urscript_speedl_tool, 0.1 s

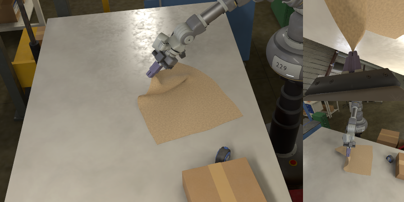R -91 1090 1287, -66 73 -18, 58 35 -73, 2. Camera 1279, -6 69 72, 100 8 0

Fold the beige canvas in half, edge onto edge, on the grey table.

speedl(in_tool([-0.004, 0.007, 0.004, 0.00, 0.00, 0.00]), a=5)
rq_move(255)
